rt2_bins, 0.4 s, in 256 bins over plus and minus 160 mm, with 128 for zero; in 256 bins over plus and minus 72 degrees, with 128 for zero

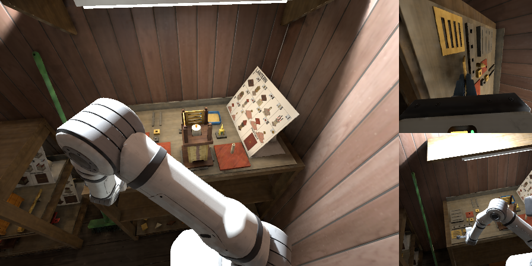R 458 427 55, 81 3 -59, 59 2 81, 3. Head -6 46. Camera 3 142 722, 69 -7 -72, -10 -100 0

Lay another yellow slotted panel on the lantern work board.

0 129 128 128 128 128 128 200 128 128
